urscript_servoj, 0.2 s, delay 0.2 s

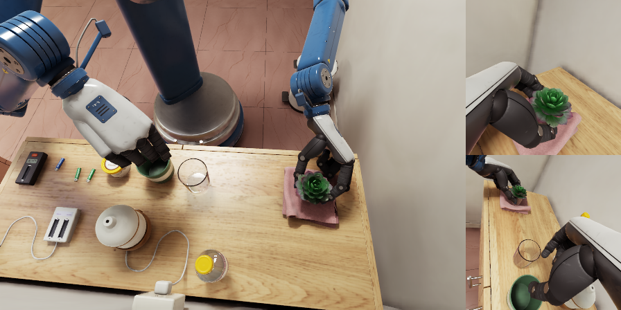R joints 7 50 7 133 54 -91 24, 573 -379 180, -2 8 -100, 99 14 0, 38, tips 21 26 176, 22 107 178, 9 62 106, -14 57 94, -30 56 85. L joints 57 20 -75 83 16 -44 114, 885 -122 52, 24 -70 -67, -95 -32 0, 48, tips 22 -32 176, 33 -103 178, 9 -100 178, -14 -60 80, -31 -59 73. Torso joints 376. Camera 916 -390 671, -36 25 -90, 65 76 -4
servoj([0.1204, 0.8662, 0.1234, 2.3230, 0.9355, -1.5897, 0.4270]) # right
rq_move(184) # right
set_thumb([0.021, 0.026, 0.176]) # right
set_index([0.022, 0.107, 0.178]) # right
set_middle([0.009, 0.062, 0.106]) # right
set_ring([-0.014, 0.057, 0.094]) # right
set_little([-0.030, 0.056, 0.085]) # right
servoj([0.9899, 0.3452, -1.3068, 1.4450, 0.2873, -0.7643, 1.9902]) # left
rq_move(165) # left
set_thumb([0.022, -0.032, 0.176]) # left
set_index([0.033, -0.103, 0.178]) # left
set_middle([0.009, -0.100, 0.178]) # left
set_ring([-0.014, -0.060, 0.080]) # left
set_little([-0.031, -0.059, 0.073]) # left
set_torso([0.376])

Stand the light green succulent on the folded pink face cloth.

set_middle([0.009, 0.061, 0.105]) # right
set_little([-0.030, 0.056, 0.084]) # right
servoj([0.9885, 0.3447, -1.3068, 1.4441, 0.2859, -0.7643, 1.9904]) # left
rq_move(162) # left
set_thumb([0.022, -0.031, 0.176]) # left
set_index([0.033, -0.104, 0.178]) # left
set_middle([0.009, -0.101, 0.178]) # left
set_ring([-0.014, -0.060, 0.079]) # left
set_little([-0.030, -0.059, 0.073]) # left
